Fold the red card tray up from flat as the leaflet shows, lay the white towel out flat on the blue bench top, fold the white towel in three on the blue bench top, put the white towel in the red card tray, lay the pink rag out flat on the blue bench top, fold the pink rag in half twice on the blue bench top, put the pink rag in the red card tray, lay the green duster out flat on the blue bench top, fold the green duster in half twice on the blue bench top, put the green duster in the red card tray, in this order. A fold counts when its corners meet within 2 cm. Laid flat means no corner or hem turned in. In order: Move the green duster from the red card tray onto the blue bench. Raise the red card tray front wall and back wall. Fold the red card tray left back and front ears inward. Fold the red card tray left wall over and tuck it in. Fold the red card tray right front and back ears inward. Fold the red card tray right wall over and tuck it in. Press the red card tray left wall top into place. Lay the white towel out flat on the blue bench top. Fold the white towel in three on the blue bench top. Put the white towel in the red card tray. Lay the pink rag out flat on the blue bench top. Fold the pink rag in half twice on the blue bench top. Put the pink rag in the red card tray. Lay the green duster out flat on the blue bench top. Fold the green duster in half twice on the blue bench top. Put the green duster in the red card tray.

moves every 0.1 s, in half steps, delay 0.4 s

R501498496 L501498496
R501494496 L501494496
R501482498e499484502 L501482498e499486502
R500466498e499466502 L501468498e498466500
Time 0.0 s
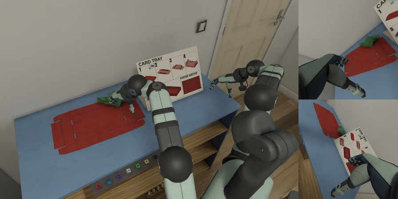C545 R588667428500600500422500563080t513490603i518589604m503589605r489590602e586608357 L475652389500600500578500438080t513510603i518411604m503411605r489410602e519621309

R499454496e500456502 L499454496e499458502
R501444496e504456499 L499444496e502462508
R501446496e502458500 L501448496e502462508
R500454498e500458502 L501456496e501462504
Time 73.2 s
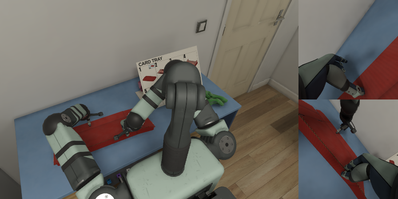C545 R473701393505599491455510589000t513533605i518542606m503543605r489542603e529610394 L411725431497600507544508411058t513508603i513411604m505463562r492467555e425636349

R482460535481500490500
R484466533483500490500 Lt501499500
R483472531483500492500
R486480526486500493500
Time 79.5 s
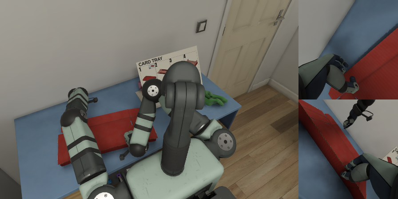C545 R475719387492598516455483588000t513531605i518545606m503544605r489541602e506625383 L412718427517593466540463417020t514483590i514438591m505463563r492466556e436639358

Rt500488500i501512500m500513500r501510500
Rt500489500i501510500m500512500r501511501
Rt500494500i501506500r500510501
hold
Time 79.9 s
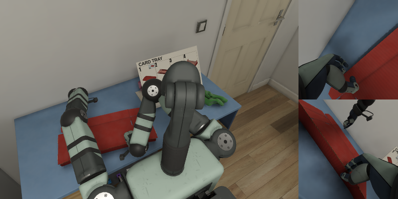C545 R475719387492598516455483588015t513525604i516554605m503552605r489550602e506625383 L412718427517593466540462417020t514483590i514438591m505463563r492466556e436639358

Rr500504500
hold
hold
R504492499t500498500i500503500m500503500r500503500
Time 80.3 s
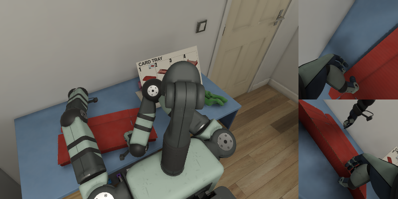C545 R475719387492598516455483588035t513515604i518563605m503563605r489562602e506625383 L412718427517593466540462417020t514483590i514438591m505463563r492466556e436639358

R505476497t500497500i500504500
R507462494i500503500
R507458494t500495500i500505500m500504500r500505500e524460496
R504464499500496500500e527456493
R498480507498484499500m500503500e533462506
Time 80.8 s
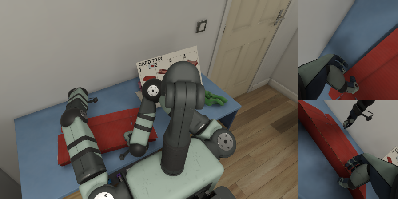C545 R476718387492598516455483588037t513514604i518564605m503565605r490565602e507623383 L412718427517593466540462417020t514483590i514438591m505463563r492466556e436639358

R489492515497474497500e538470521
R486498518497472497500e541482533
R486498518495472497500
R488496517495470497500
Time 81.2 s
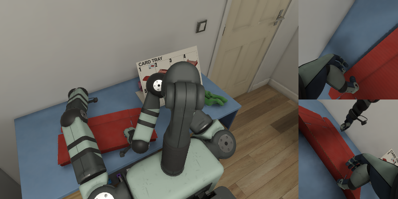C545 R476710386492599515453483587046t512510604i518569605m503569605r490570602e513615382 L412718427517593466540463417020t514483590i514438591m505463563r492466556e436639358

R490498517497470497500
R487500516497472497500
R485500516497472497500
R485498516497470497500
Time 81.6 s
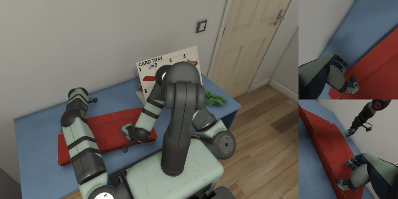C545 R472710390492599510435487575048t512509604i518570605m503570605r490570602e523612391 L412718427517593466540462417020t514483590i514438591m505463563r492466556e436639358

R485498516498470499500
R487496516498470499500
R487498514497470497500
R483508515497470497500
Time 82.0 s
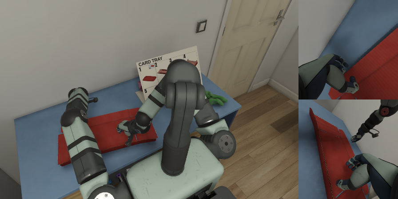C545 R469710394493600506420491559048t512509604i518570605m503570605r490570602e534616402 L412718427517593466540463417020t514483590i514438591m505463563r492466556e436639358

R483516515499468496500 L501498496
R483520513500468498500
R483518513500468498500
R485518514501468496500
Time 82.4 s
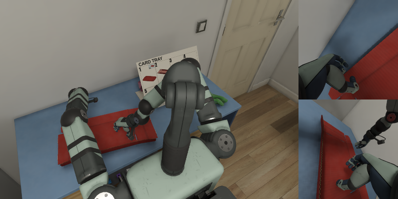C545 R466710398494600503409493540048t512509604i518570605m503570605r490570602e542620408 L413718427516593466540463417020t514483590i514438591m505463563r492466556e436639358

R484518512501468496500
R483518513499468496500
R483520513500468498500
R484520512500468498500
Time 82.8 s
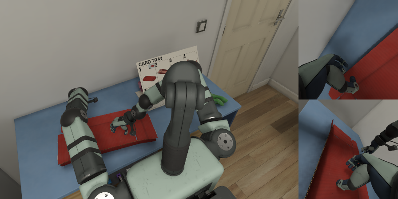C545 R462714401496600501401496517048t512509604i518570605m503570605r490570602e543626411 L412718427516593466540462417020t514483590i514438591m505463563r492466556e436639358

R490518511500474498500
R495508505500486498500
hold
hold
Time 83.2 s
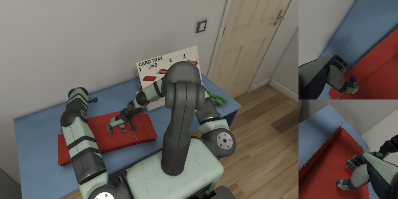C545 R458719404499600500400499492048t512509604i518570605m503570605r490570602e540631413 L412718427516593466540463417020t514483590i514438591m505463563r492466556e436639358

hold
hold
R506508499500504500500 L514512507502506501500
R510516500500508500500 L527524516502514501500
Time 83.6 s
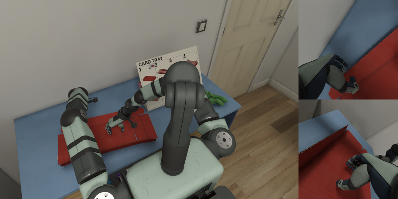C545 R457721406500600500402500483048t512509604i518570605m503570605r490570602e539632413 L412718427516593466540462417020t514483590i514438591m505463563r492466556e436639358

R515520500500508500500 L533528518504518501500
R515520500500508500500 L533526515505516503500
R508516498e502520508 L525526502502510501500
R501514498 L514522488
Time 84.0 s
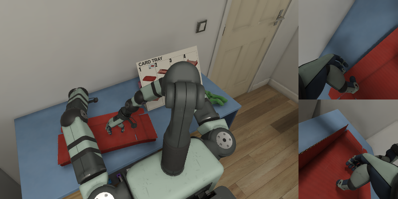C545 R457722405500600500401500484048t512509604i518570605m503570605r490570602e539633413 L414720428515593467538463415020t514483590i514438591m505463563r492466556e437641359

R500512498 L504514483
R500514498 L504506483
L503502487
Rm500503501 L501502489
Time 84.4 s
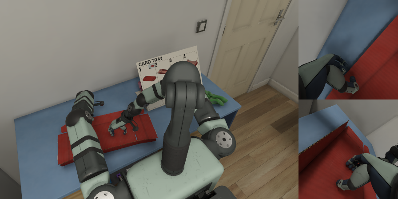C545 R459726406500600500401500489048t512509604i518570605m503569605r490570602e540635414 L420726431511594467530465411020t514483590i514438591m505463563r492466556e438643360

L502502491
R504514499t500502501i500502501m500504501
hold
Rm499505501
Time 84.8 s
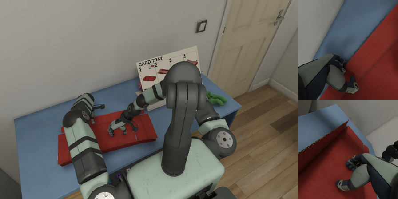C545 R459726406499600500401499489048t512508604i518569605m504568605r490570602e540636414 L420727428511594467530466411020t514483590i514438591m505463563r492466556e436641358

Rt500503501 L500500498
Ri500503500 L501492496
L504486493m500500499
Rt500501500i500502500m500501501 L504482491504500501500i500501500
Rt500507499i500496500m500498500 L503480489509500502500
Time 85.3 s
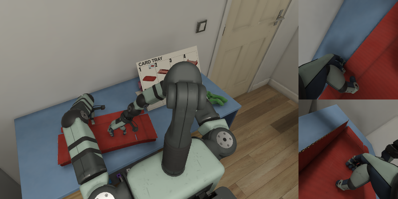C545 R459726406499600500401499489048t513508605i518568606m503570605r490570602e540636414 L421727427511594467530466411020t514483590i514438592m505463563r492466556e436641358

Rt501515498i500492499m500496499 L505480486511500503500i500503499
Rt501521497i499489499m500494499 L506480484512500505500e475474475
Rt501518498i499491499 L509480479514500505500m500500501
Rt500512499i500496500m500499500 L508480475513500503500i500504499
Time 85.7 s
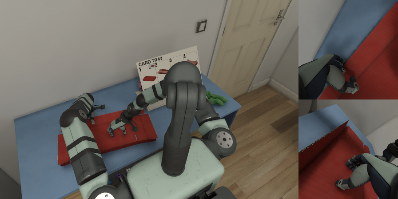C545 R459726406500600500401500489049t513508605i518569606m503570605r490570602e540636414 L421725426510595469530468410020t514483590i514437592m505463562r492466556e433636355

Rt500501500i500501500m500502501 L510484473513500503500
Rt500495501i500503501 L509488471514500505500i500505498
Rt499493501i500504501m500503501 L510492473512500505500i501506498
Rt499492501i500505501 L510498475509500504500
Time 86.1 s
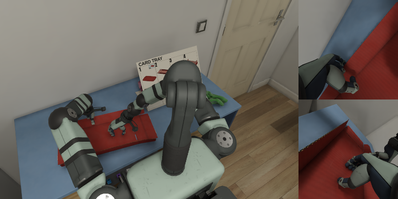C545 R458726406500600500401499489030t513520604i517563605m503565604r490570602e540636414 L422721422507597478531477408021t514483590i513436592m505463562r492466556e428629349

Rt499491501 L510504475507500502500i501506497
Ri500506500m500503500 L512508474504502501500i501506497
Rt499491501 L510512475502502500500
L509514477
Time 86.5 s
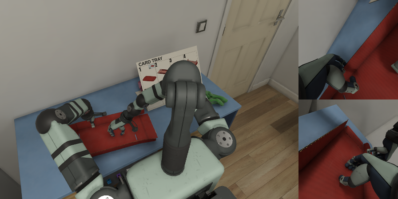C545 R458726406499600500401499489031t513521604i518562605m503566605r490570602e540636415 L424719417504599487532487406021t514483590i513436592m505463563r492466556e424625343

L507516480i500505499
L506516482
Rt499491501 L504514484i500504500
L503512489
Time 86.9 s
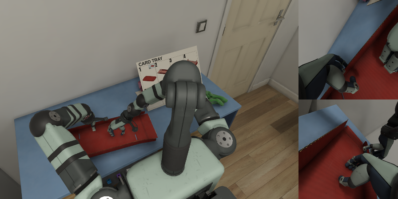C545 R458726406499600500401499489035t513519604i518566605m503568605r490570602e540636414 L426721413503600491531490406020t514483590i514439590m505463563r492466556e422624341

L503512489i500503500
L503512489
Li500502501
hold
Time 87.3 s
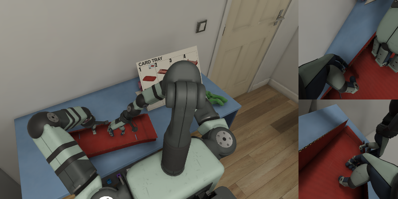C545 R458726406499600500401499489035t513519604i518566605m503568605r490570602e539636414 L427723410503600491531490405019t514483590i514440590m505463563r492466556e421624340

hold
hold
Ri500503501 Li500502501
hold
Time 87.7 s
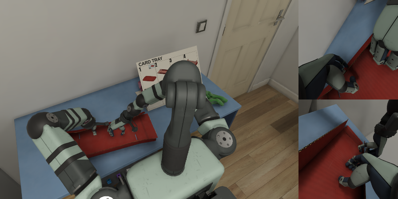C545 R458726406499600500401499489035t513519604i518566605m503568605r490570602e539636414 L427723410503600491531491405019t514483590i514440590m505463563r492466556e421625340

Li499501502
Ri500503500
L500508494
L499500496
L497492503
L493484514
L492478525i500501500
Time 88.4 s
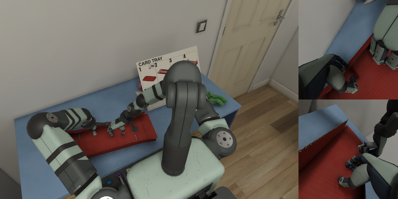C545 R458726406499600500401499489038t513517604i518566605m503569605r490570602e540636414 L427723409503600491531491405019t514483590i514439591m505463563r492466556e421624340

L490480533
L488484534i500500499
L486476526504504501500t499503500i499497499
L484468517509506502500t500501500i500499499
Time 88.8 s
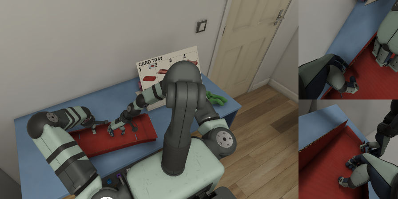C545 R458726406499600500401499489038t513517604i518566605m503569605r490570602e539636414 L426720412503599490531490406019t514483590i514439593m505463563r492466556e422623341

L482464509509508504500t499504500i499496499
L479466507509510504500t500501500i500498499
L474476511513516501500t500504500i500495500
L465486515516522500500t500501500i500498500
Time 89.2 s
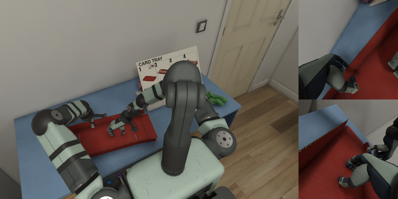C545 R458726406499600500401499489038t513517604i518566605m503569605r490570602e539636414 L423716418503600492529491405021t513484590i513438592m505463563r492466556e423623341

L460492514518524499500t499505500i499495500
L460494514518524499500t500502500i500498500
L460492514518524499500t500505502i500496502
L460490514520524499500t500501501i500499500
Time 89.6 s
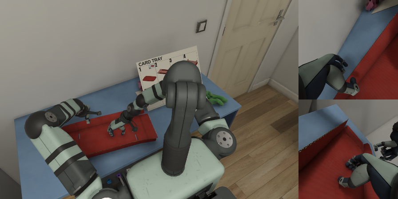C545 R458726406499600500401499489038t513517604i518567605m503569605r490570602e539636414 L417709421501600500519500402026t513487591i513434591m505463563r492466556e419622336

L461492516520524497500t500504503i499496503
L459494517518524499500t500502502i499498502
L459494517518524499500t500505505i500495506
L457492517518524499500i500500501
